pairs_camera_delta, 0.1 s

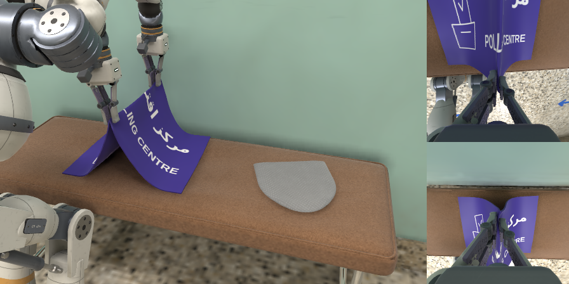R -181 -193 1259, -1 85 52, 96 16 -24, 4. L -263 -67 1041, 12 91 39, 95 1 -32, 4. Camera 664, -1 -86 -50

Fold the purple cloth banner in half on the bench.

R: position x=+24 y=-40 z=-37 rotation rx=-0.5 ry=-0.2 rz=+0.4 grip=-2 | L: position x=+23 y=-40 z=-36 rotation rx=-2.5 ry=+1.7 rz=-1.9 grip=-2
